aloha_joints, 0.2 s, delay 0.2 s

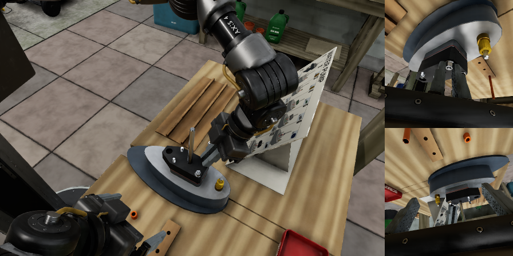R joints 86 27 -98 118 -48 -17 101, 469 -8 994, 17 56 -81, -96 29 0, 110. L joints 94 16 -122 62 -71 44 -15, 553 200 945, -40 -23 -89, 50 -86 0, 12. Torso joints 796. Base. Camera 602 -128 1468, -18 61 -77, 94 34 5
[1.642, 0.283, -2.129, 1.077, -1.246, 0.773, -0.263, 0.11, 1.509, 0.464, -1.705, 2.067, -0.831, -0.292, 1.763, 1.00, 0.796, 0.000, 0.000, 0.000]

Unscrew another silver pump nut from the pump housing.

[1.573, 0.450, -1.905, 1.225, -1.211, 0.600, 0.105, 0.00, 1.501, 0.466, -1.708, 2.065, -0.826, -0.296, 1.754, 1.00, 0.798, 0.000, 0.000, -0.001]
